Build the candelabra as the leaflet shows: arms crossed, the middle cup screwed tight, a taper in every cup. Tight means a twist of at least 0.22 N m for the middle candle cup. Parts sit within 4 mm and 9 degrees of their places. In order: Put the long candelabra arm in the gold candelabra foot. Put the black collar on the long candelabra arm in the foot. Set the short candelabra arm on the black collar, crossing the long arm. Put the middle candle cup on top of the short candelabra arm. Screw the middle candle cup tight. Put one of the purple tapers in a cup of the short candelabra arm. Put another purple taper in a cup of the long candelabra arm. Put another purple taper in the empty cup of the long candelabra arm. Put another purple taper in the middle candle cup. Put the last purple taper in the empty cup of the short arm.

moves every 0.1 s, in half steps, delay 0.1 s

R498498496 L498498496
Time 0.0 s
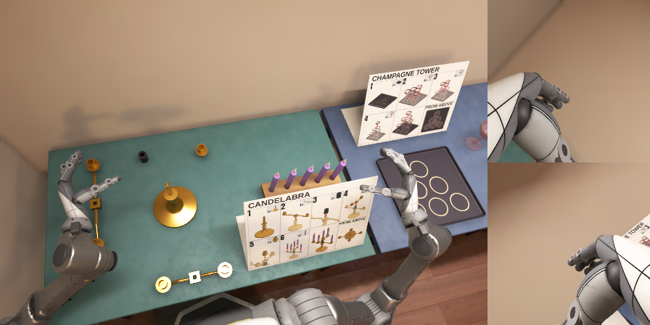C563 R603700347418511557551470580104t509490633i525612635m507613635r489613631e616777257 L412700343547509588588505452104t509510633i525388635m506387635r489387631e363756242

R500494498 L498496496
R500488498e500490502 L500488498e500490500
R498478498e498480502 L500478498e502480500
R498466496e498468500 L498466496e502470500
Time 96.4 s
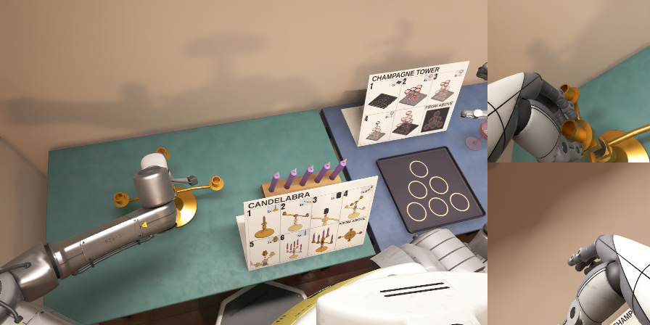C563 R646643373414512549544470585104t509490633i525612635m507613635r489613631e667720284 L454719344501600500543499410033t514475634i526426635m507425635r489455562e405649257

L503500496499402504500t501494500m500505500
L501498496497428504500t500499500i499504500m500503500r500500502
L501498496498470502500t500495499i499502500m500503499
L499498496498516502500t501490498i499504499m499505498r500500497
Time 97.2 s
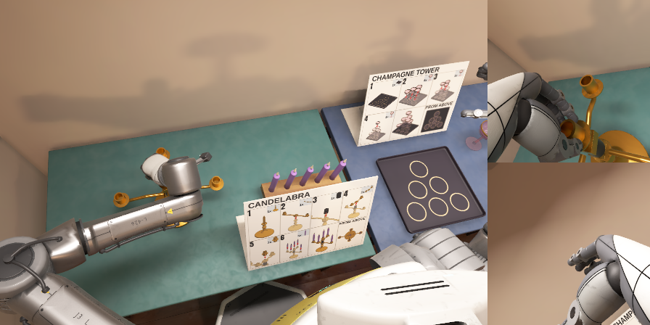C563 R646643373414511549544470585104t509490633i525612635m507613635r489613631e667720284 L455719345500600499565499424021t515469634i525432635m506431635r489457568e407651261

L499498496500614498500t501487497
L498500498500614498500t500487496i499505498r500499497e478448440
L498498498503604496500t500487496r500499497
L498498498503580496500t500487497m500507498r500499497
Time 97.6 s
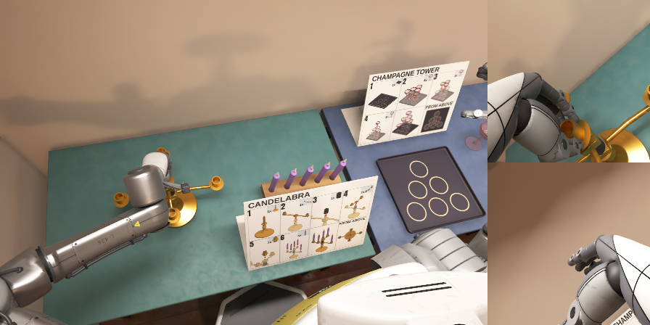C563 R646643373414511549544470584104t509490633i525612635m507613635r489613631e666720284 L455719344499600499490498401020t515469634i526433635m506431635r489456564e403641250

L498498500503548496500t500494499i499503500m500503499r500501500
L498496500502518498500t500500501i500500501m500499500r500501502
L498498498500490500500t500500499i500499500
L498500498500464500500t500500499
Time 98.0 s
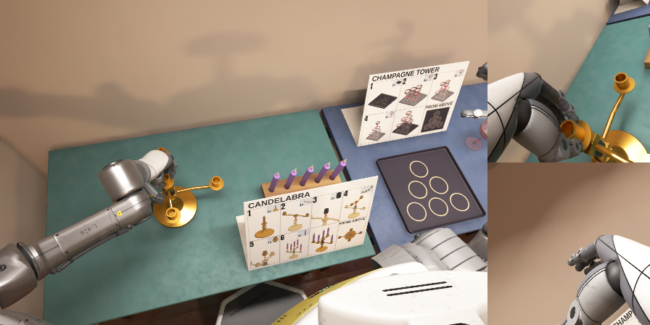C563 R646643373414511549544470585104t509490633i525612635m507613635r489613631e666720284 L455719344500600500462500408022t515470635i526432636m506431635r489456563e403636250

L498500498500436500500i500499500m500499500
L499500496500410500500t500501500i500499500m500498500e502556516
L501498496502392500500t499504500i500495500m500495500
L502498498502386500500t499505500i500492499m500494500r500500503e526540574
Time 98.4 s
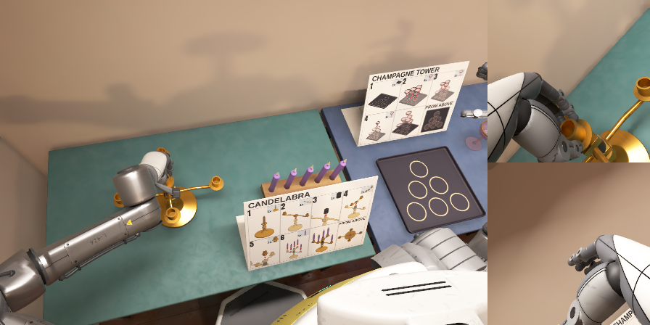C563 R645643373414512549544470585104t509490633i525612635m507613635r489613631e666720284 L454720344501600499513499401026t515471634i526430636m506429635r489456565e403648253

L502498498500384502500t501496500i499500500m501504500r500500507
L502498500500384502500t501494500i499500500m501505500
L502500498497400504500i500499500m500505500e548528590
L501500496497428504500t500499500i500501500m499500500
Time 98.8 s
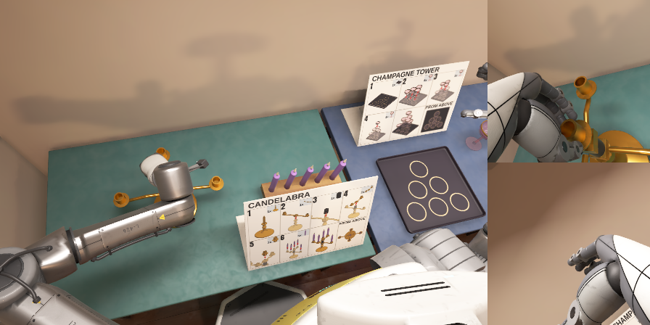C563 R646643373414512549544470585104t509490633i525612635m507613635r489613631e667720284 L454719345502600501575499434026t515471634i525427635m507430635r489457570e409653266

L501498496497470504500t500495499i500503500m500502499r500500499
L501500496498516502500t501489497i499506499m500505498r500500497
L499498496500558502500t501489497i499505499e475482460
L499498496500590500500t500492498r500500497
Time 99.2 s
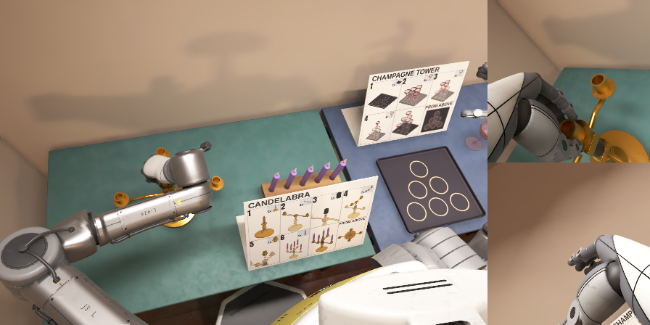C563 R646643373414511549544470585104t509490633i525612635m507613635r489613631e666720284 L455719345500600500587500451023t515469634i525430635m507430635r489456569e411654269

L498498498500608500500t500491498r500500497e457468415
L496498497500614498500t500489497i500503499m500505498r500500497
L498498498500614498500t501488497m500505498r500500497
L498498498500614498500t501487497i500504499m500506498r500499497e482452443
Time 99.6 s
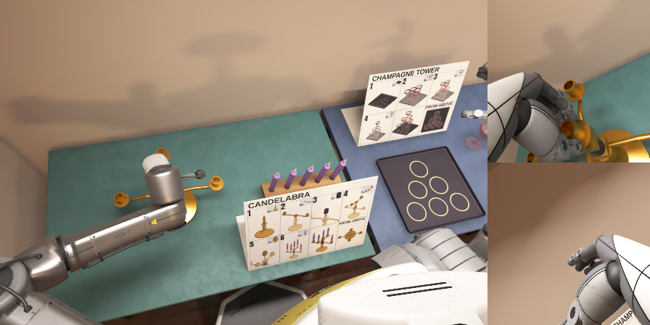C563 R646643373414511549544470585104t509490633i525612635m507613635r489613631e666720284 L455720344500600499529499404022t515469634i525430635m507431635r489456566e404648253

L498498498502602498500t501488497r500499497
L498496498503580496500t501488497r500499497
L498496500503550496500t500494499i500502500m500503500r500500499e505450505
L498498500503518496500t500501500i499500500m500500499r500501502
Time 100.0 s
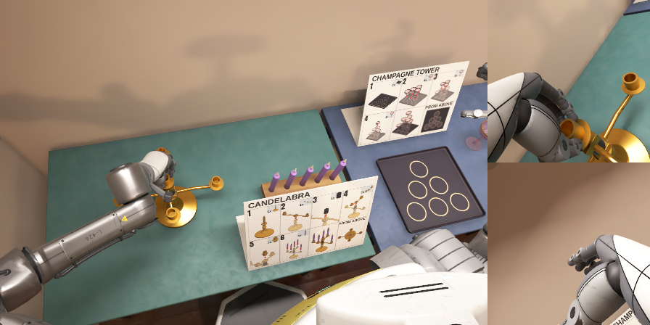C563 R646643373414512549544470585104t509490633i525612635m507613635r489613631e667720284 L454720344499600499465499406022t515469634i525431635m507431635r489455562e403637250

L500498498500490498500i500499500m500499500
L500500498500464500500m500498500
L501500496500438500500t500500499i500498500
L501498496500410500500m500498500e502560516
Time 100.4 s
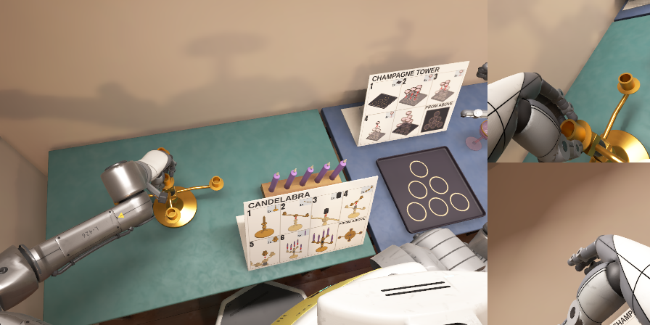C563 R646643373414511549544470585104t509490633i525612635m507613635r489613631e666720284 L454720345500600499472499404025t515471634i525430635m507430635r489456564e403639249

L500498498500392500500t499503500i500496500m500496500
L502498500502384502500e524542570
Re502502502 L502500498502384502500t500498501i501502501m500504501r500500507
L502498498500384502500t501495500i500503500m500504500
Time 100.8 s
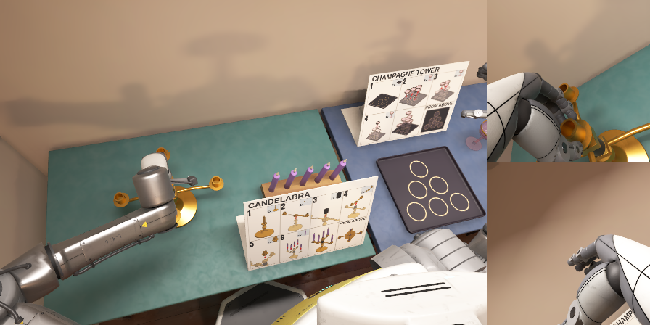C563 R646643373414512549544470585104t509490633i525612635m507613635r489613631e667720284 L454719344502600500542499409031t515473634i525426635m507426635r489456564e405650257

L502496498497400504500t501495500i500504500m500505500
L501502496497428504500t500499500i500505500m500503500
L499500496497472504500t500496499i500501500m500503499
L499500494498516502500t501491498i499502499m500505498r500500497
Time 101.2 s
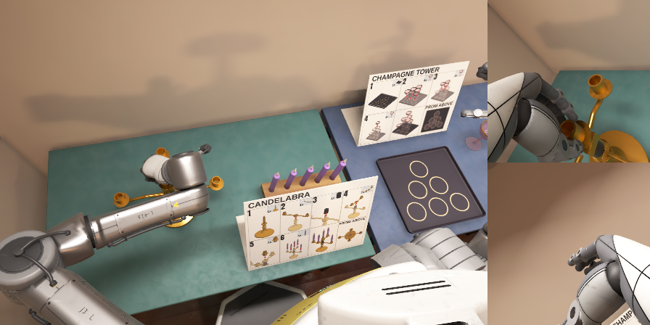C563 R646643373414512549544470585104t509490633i525612635m507613635r489613631e666720284 L454719345501600501592500460024t515471634i526431635m507430636r489456571e413656273

L499500494500556502500t501487497i499503499m500507497e477480462
L499498496500588500500t501487497r500500497
L499498496500608500500t501488497i500504499m499507497r500500497
L499498496500614498500t501488497r500500497e460470410
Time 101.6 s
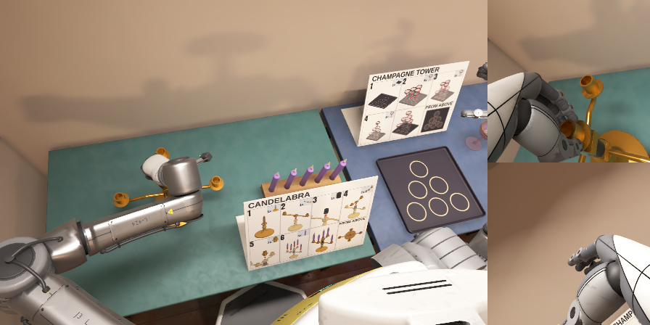C563 R646643373414511549544470585104t509490633i525612635m507613635r489613631e666720284 L455719345500600500572500431022t515469634i525432635m507431635r489456568e409653266

L499498496500614498500t501488497r500500497
L499498496500616498500t501488497r500499497e482446443
L496498497502604498500t500488497r500499497
L496498497503580496500t500488497r500499497
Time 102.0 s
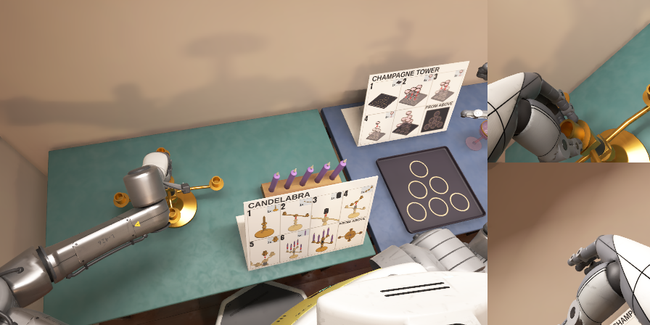C563 R646643373414511549544470585104t509490633i525612635m507613635r489613631e666720284 L455720344499600498489498401021t515469634i525432635m506431635r489456564e403642250

L496498497503550496500t500488497r500499497
L496498499502522498500t500488497
Lt500488497r500499499
Lt500488497r500499499
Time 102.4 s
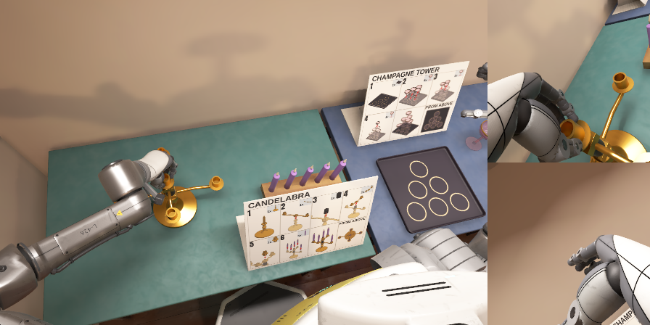C563 R646643373414511549544470585104t509490633i525612635m507613635r489613631e666720284 L455720344500600500460500408021t515469634i526432635m506431635r489454561e403636250

Lt500488497
L498498500t500494499i500502500m500504499
L498498500500496500500t500499500i500501500m500501500r500501501
L498498498500482500500t500501500i500499500m500499500
L498500498500464500500
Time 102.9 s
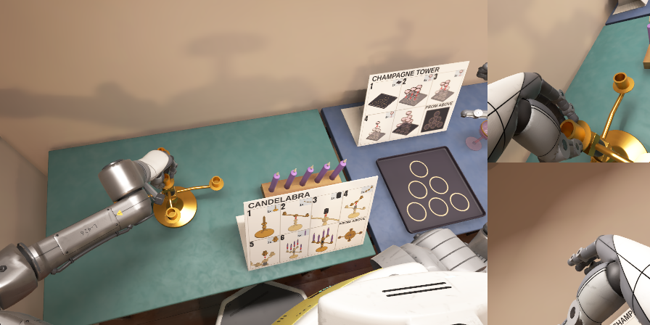C563 R646643373414511549544470585104t509490633i525612635m507613635r489613631e666720284 L455719344500600500465500406023t515471635i526432635m506430635r489454561e403638250

L498500498500438500500t500500499i500498500m500499500e496546499
L501500496500410500500t500501500i500498500m500498500
L500498498502392500500t499505500i500494500m500495500
L500498498502384500500i500493500m500495500r500501505e524542570
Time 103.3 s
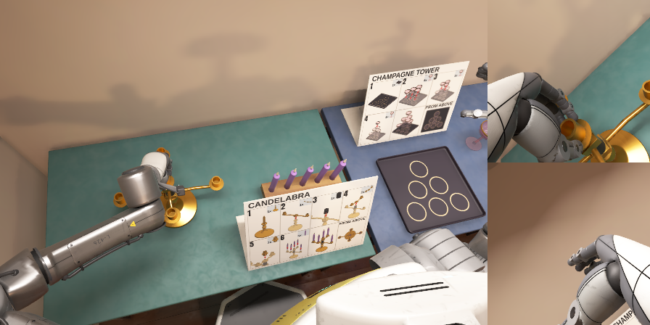C563 R646643373414512549544470585104t509490633i525612635m507613635r489613631e667720284 L454720344501600499513499401026t515471634i526429635m506429635r489455561e403645250

L502500498500384502500t501496500i500503500m501505500r500502510
L502500498500384502500i500503500m501505500
L502498498497402504500m500505500e548524590
L501498496497430504500t500499500i500504501m500501500
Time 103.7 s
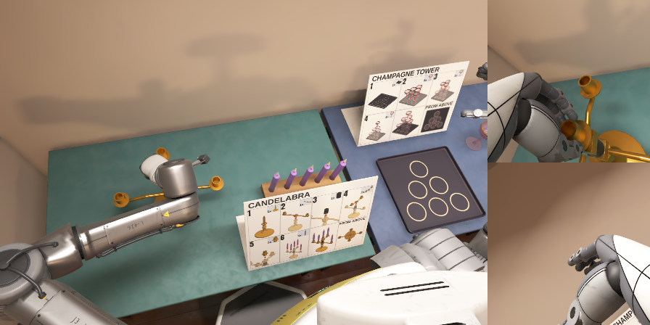C563 R646643373414512549544470585104t509490633i525612635m507613635r489613631e667720284 L454720345502600501581499442025t515471634i526429635m507430636r489457570e409654266

L501498496497472504500
L501500496498516502500i500504500
L499500496498556502500t501494499i499500499m500503499
L499500496500588500500t501490497i499501498m500505498r500500497e463474434
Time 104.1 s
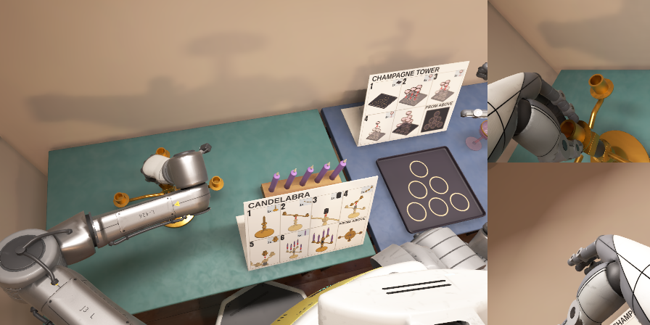C563 R646643373414511549544470585104t509490633i525612635m507613635r489613631e666720284 L454719345500600500587500450024t515471634i526432636m507430636r489457571e413655272

L499500496500608498500t501486496i499503498m500507497
L499498496500614498500t501486497r500500497
Re498500502 L499498496502614498500t501487497r500500497e471462421
L499498496502614498500t501488497r500500497
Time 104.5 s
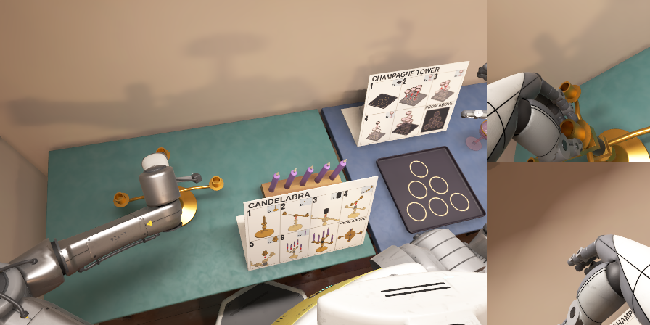C563 R646643373414511549544470585104t509490633i525612635m507613635r489613631e667720284 L455720344499600499520499402021t515469634i525432634m507431635r489457567e403648253

L498498498500602498500t501488497m499507498r500499497
L498498498501580496500t501488497r500499497
L498496500503550496500t500494499i500502500m500504499r500500499
L498496500502518498500t500499500i500500501m501500500r500501502
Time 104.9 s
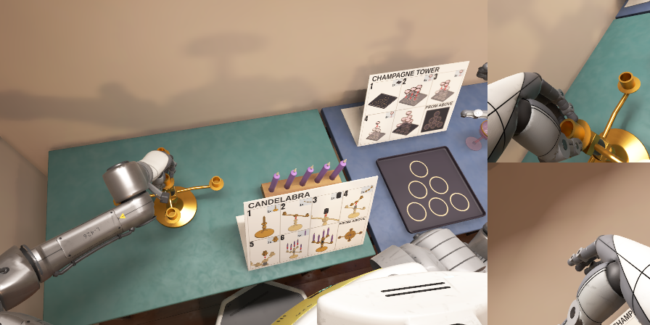C563 R646643373414511549544470585104t509490633i525612635m507613635r489613631e666720284 L455720344500600499463499407022t515469634i525431635m506431635r489456564e403637250

L498498498500488498500t500500499i500499500m501499500
L498500498500464498500t500500499m500498500
L501500496500438500500i500498500e498546502
L501500496500410500500t500501500i500498500m500498500
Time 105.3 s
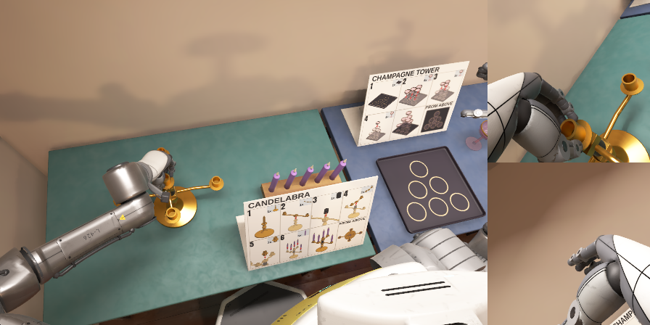C563 R646643373414512549544470585104t509490633i525612635m507613635r489613631e666720284 L454720344500600499485499401025t515471634i526430635m507429635r489457566e402642249

L500498498502392500500t499505500i500495500m500495500
L502498498502386500500t499506501i500494500m500495500r500500502e526546572
L502498498500384502500t500497501i500503501m500505500r500500505
L502500498498384502500t501495500i500503500m500505500e548530602
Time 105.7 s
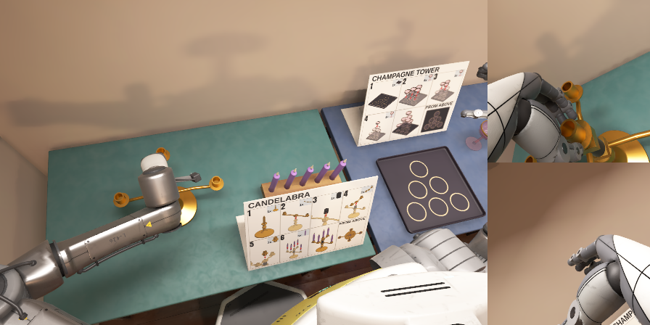C563 R646643373414512549544470585104t509490633i525612635m507613635r489613631e666720284 L454719344502600501551500414035t514475634i526425635m507424635r489457567e405651256

L502500498497400504500t501493500i500504500m500505500
L500498498497428504500t501494500i500505500m500504500
L501498496497472504500t500496499i500502500m500503499
L501500494498516502500t501491497i499503499m499504498r500500498e496488497
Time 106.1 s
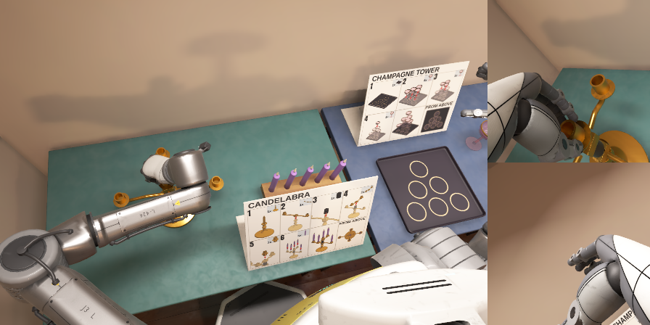C563 R646643373414512549544470585104t509490633i525612635m507613635r489613631e666720284 L455719345501600501592500460023t515470635i526431636m507430636r489457571e413657273

L499500496500558502500t501487496i499504498m499506497r500500497
L499498496500590500500t501487496i499505498
L499498496500608500500t501487497m500506498r500500497e457468415
L497498495500612500500t501488497r500500497
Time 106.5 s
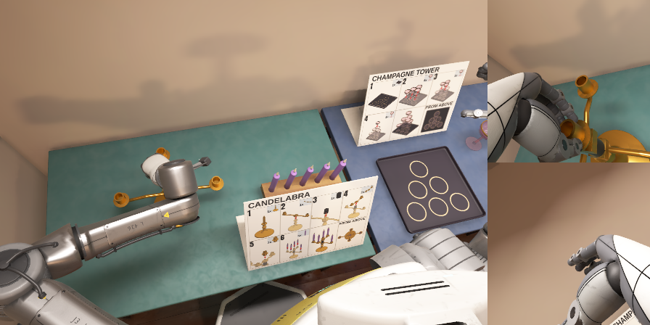C563 R646643373414511549544470585104t509490633i525612635m507613635r489613631e667720284 L455720345500600500557500418021t515468634i525432635m506431635r489457568e407652261

L498498498500614498500t500488497r500500497
L498498498500616498500t500488497r500499497e480450441
L498498498503604496500t500488497r500499497
L498498498503580496500t500488497r500499497
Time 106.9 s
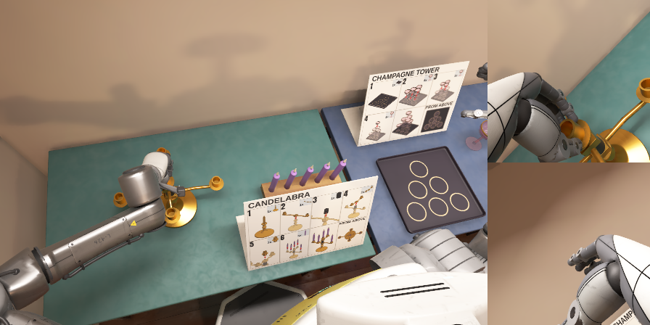C563 R646643373414511549544470584104t509490633i525612635m507613635r489613631e666720284 L455720344499600499481499402021t515468634i525432634m506431635r489456564e403642250

L498498500503548496500t500494499i500502500m500503499r500500499
L498498500502518498500t500501500i500501500m501500500r500501502
L498498498500490500500i500499500m500499500
L498498498500466500500m500498500
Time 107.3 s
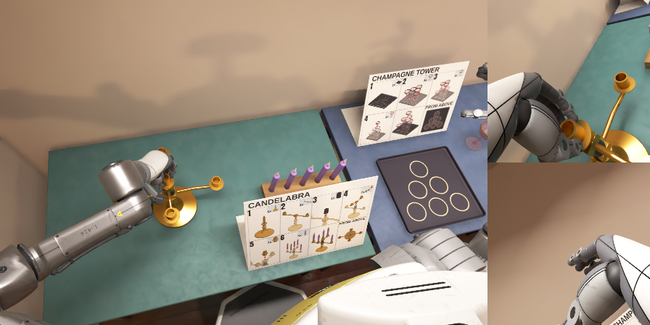C563 R646643373414511549544470585104t509490633i525612635m507613635r489613631e666720284 L454720344500600500463500407023t515470634i525431635m506431635r489456564e403637250

L500500498500438500500t500500499i500499500e496544501
L501500496500410500500i500498500m500498500
L500498498502392500500t499504500i500495500m500495500
L502500498502386500500t499505500i500494500m500494500r500500503e526548572
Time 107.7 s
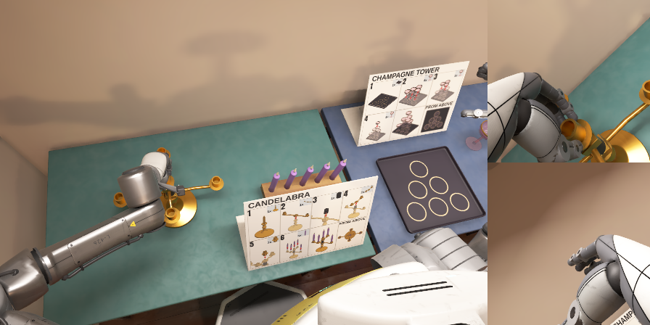C563 R646643373414512549544470585104t509490633i525612635m507613635r489613631e666720284 L454720344501600499512499401026t515471634i525429635m506429635r489457565e403645250

L502498498500384502500t500501501i500502501m501504501r500500507
L502498498498384502500t500500501i500503500m501504500
L502496498499400504500t500499500i500504500m500505500e548526590
L501500496497428504500i500504500m500504500
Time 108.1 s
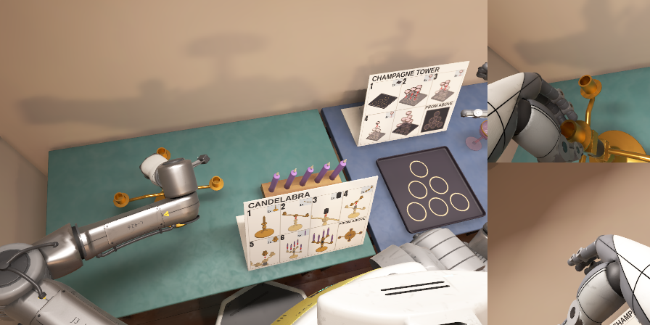C563 R646643374414512549544470585104t509490633i525612635m507613635r489613631e667720284 L454719345502600501585499448028t515474635i525429635m507429636r489457572e411656269

L499500496497472504500t501495499i500501500m500502499
L501500494498516502500t501490498i500502499m500504498r500500498
L501498496498558502500t501486497i499504498m499506497r500500497e477476464
L499498496500590500500t501489498r500500497
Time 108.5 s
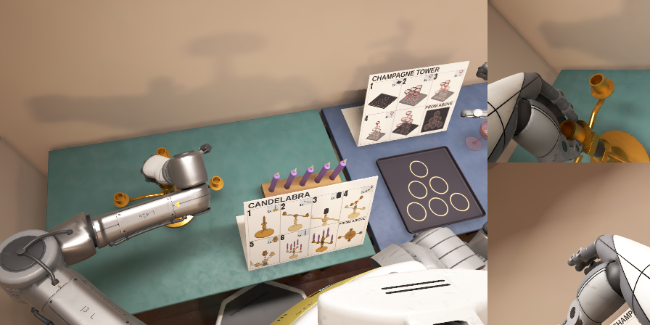C563 R646643373414512549544470585104t509490633i525612635m507613635r489613631e667720284 L455720345500600500583500445022t515469633i525431635m507431635r489457570e411655270

L499498496500608500500t500490498m500506498r500500497
L499498496500614498500t500490497r500500497e461470408
L498498498500614498500t500490497r500500497
L500498498500616498500t500490497r500499497e484446445
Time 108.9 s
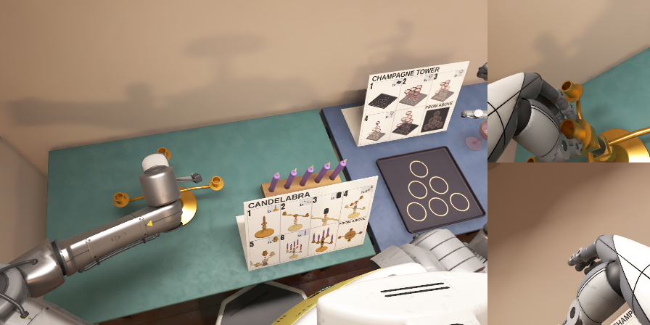C563 R646643373414511549544470585104t509490633i525612635m507613635r489613631e667720284 L454720344499600499530499405022t515469634i525431634m506432635r489456567e405650257

L502498498503604496500t500490498i500505499m500504499r500499497
L502496498503582496500t499491498i500506499r500499497
L504496499503552496500t499490498r500499497
Lt499491498m501502499
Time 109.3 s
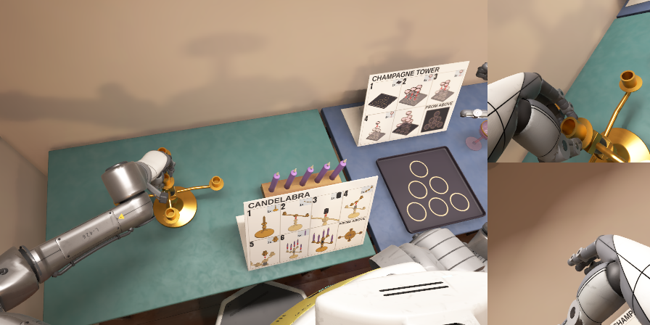C563 R645643373414512549544470585104t509490633i525612635m507613635r489613631e666720284 L453720345499600500463499407020t516468634i526430635m506435634r489455562e403637250

L507496497500508498500t499491497i499506498r500499498
L507496495t499489497i499508498m501502499r500499498
Lt499489497r500499499
Lt499490497
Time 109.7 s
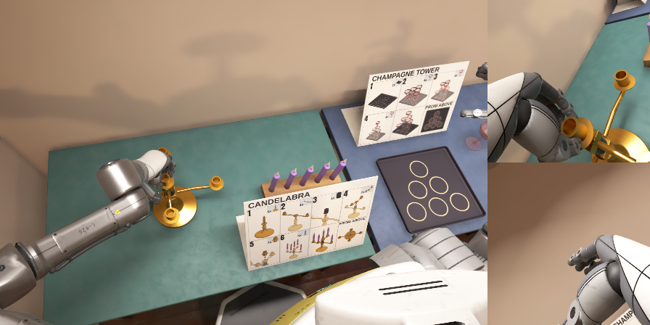C563 R645643373414512549544470585104t509490633i525612635m507613635r489613631e666720284 L453720345500600500460500408019t516468633i526430635m506435634r489454560e403636250

L509496495500500498500t499495499i499504499m500501500
L509496495500496498500t500500499i500500499m500499500
L509498495500484500500t500501500i500499500
L509498495500464500500i500499500e496532497
L507498497500438500500t500501500i500499500m500499500e496546501
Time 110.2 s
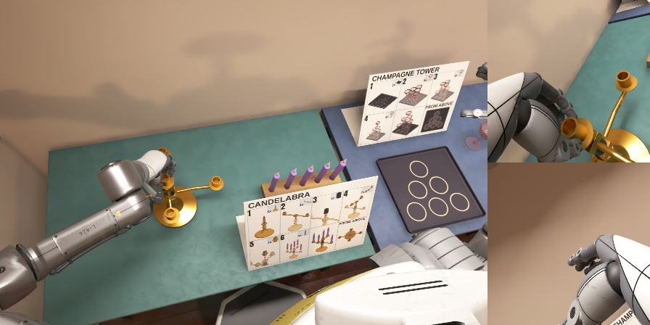C563 R645643373414512549544470585104t509490633i525612635m507613635r489613631e666720284 L454720345500600500468499405022t515470633i526429635m506433634r489454560e402640249

L505498497500410500500i500498500m500499500
L504498499500392500500t499504500i500495500m500495500r500501501
L502500500502386500500t499505500m501491499r500502505e526548572
L502500500502384500500t500498501i500503500m501499500r500503511
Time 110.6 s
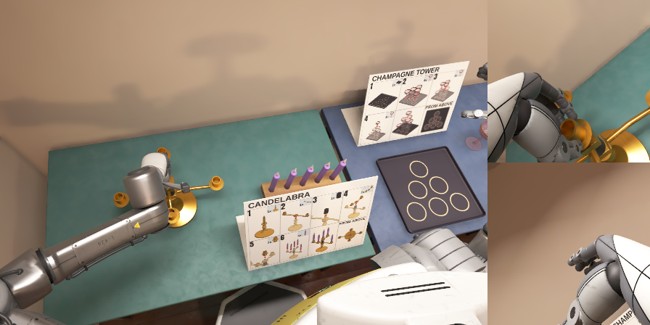C563 R646643373414511549544470584104t509490633i525612635m507613635r489613631e666720284 L455720344501600499532499405029t515472633i525425635m506429635r489454561e405651256

L500498498500384502500m501498501e547526599
L501498496497400504500m500498501
L500498498497428504500i500504500
L500498498499470504500t500500499i500504501
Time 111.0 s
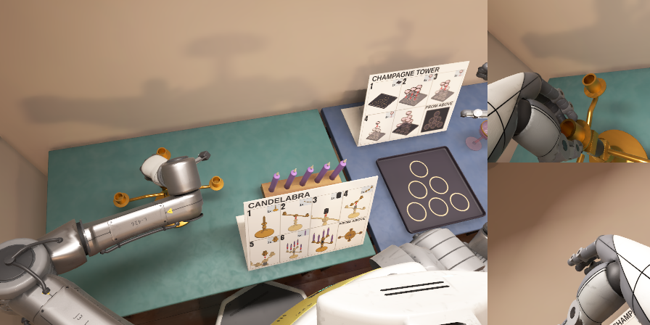C563 R646643373414512549544470585104t509490633i525612635m507613635r489613631e667720284 L455720345501600501588499453028t515471635i525429635m507425635r489457571e413656272

L499498496500514502500
L497498495500556502500t500495499i500500499m500503499
L499498496500588500500t501490498i499501498m500505498r500499497e463470434
L499498494500608500500t501485497i499503498m500507498r500500497
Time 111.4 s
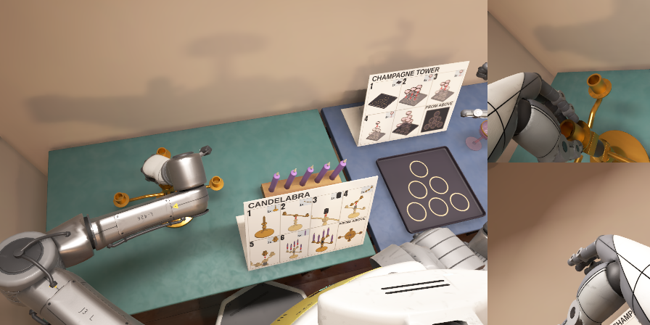C563 R646643373414512549544470585104t509490633i525612635m507613635r489613631e667720284 L455720345500600500583500444027t515471634i526431636m507424635r489457571e411655269

L497498495500614500500t501487497r500500497
L494498497500614498500t500489497i500504499r500500497e469462421
L492498497500614498500t500490498i500505499r500500497
L490498499503602496500t500491497i500503499r500500497
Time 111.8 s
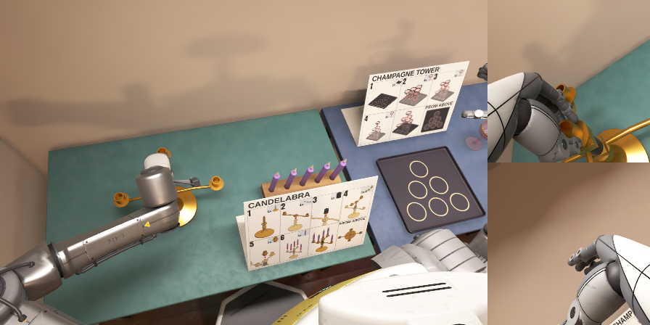C563 R646643373414511549544470584104t509490633i525612635m507613635r489613631e667720284 L456720344499600498519498402020t516466633i525432634m507428634r489456568e404648254

L488498500503578496500t500491498i500501500r500499497e503438494
L488498502503550496500t500492498r500499497e507448507
L490496503502522498500t500492498r500499497e504472503
L492498503t500492498r500499497e502490502
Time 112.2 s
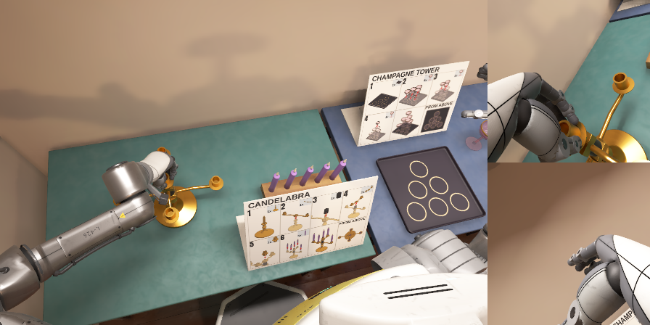C563 R646643373414511549544470584104t509490633i525612635m507613635r489613631e666720284 L455720344500600499462499407018t516465633i525435634m507427634r489456564e403637250

Lt500492498
Lt500492498r500499499
Lt500494498m500503499
L489498505t500498500m500501500
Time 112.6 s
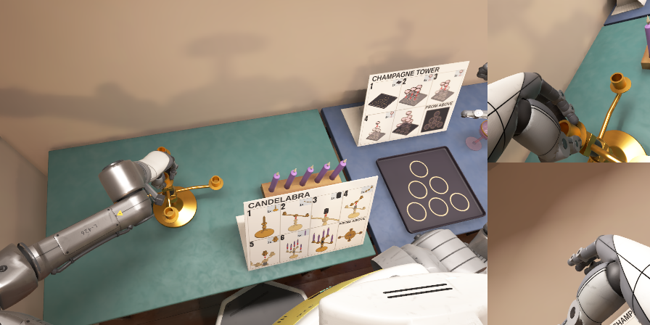C563 R646643373414511549544470585104t509490633i525612635m507613635r489613631e666720284 L455720344500600499460500408019t516465633i525434634m507427635r489454561e403636250

L487498506500496500500t500501500i500499500m500499500r500501501
L489500505500474500500
L492500503502450500500t500499499i500499500m500498500
L496498499502438500500t501497499i499500500m500498500
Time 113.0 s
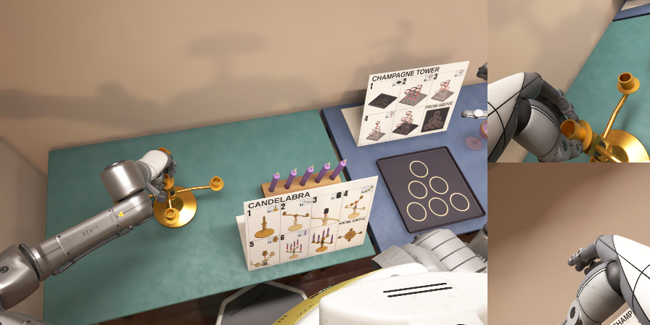C563 R646643373414512549544470585104t509490633i525612635m507613635r489613631e666720284 L454720345500600499477499403026t515471634i526432635m507426635r489455562e402640249

L498498498502434500500t500498499i500498500m500496500
L500498498502434500500t500499499i500497500
L504498499502440500500t500499500m500501501r500501510e509528534
L502498500500458502500t500500501i500498501m500506501
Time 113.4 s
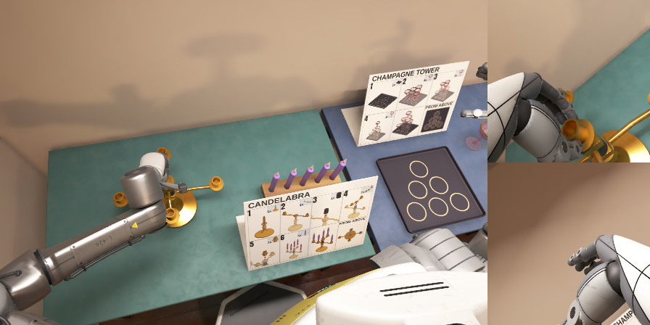C563 R645643373414512549544470585104t509490633i525612635m507613635r489613631e666720284 L453720345501600500517500401030t515472634i526429635m507422635r489455562e403648251

L502498498500478502500t500501501i500498501m500510501
Lm500511500
L500500498500502500500t501491498i500503499m500502498
L500500498500524500500t502477493i499510497m500505496r500500497
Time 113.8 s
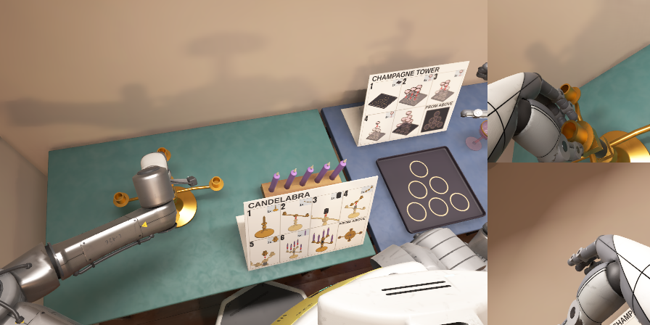C563 R646643373414511549544470585104t509490633i525612635m507613635r489613631e666720284 L454720345500600500530500405027t515473635i526428635m507433635r489456571e404649254

L498498498500548500500t504467488i498515495m499508494
L498496498500570500500t504466487i498513496m499510495r500500497
L498496500500582498500t503467487i498514496m499510496r500500497e497448481
L496496501500576498500t503468488r500500497
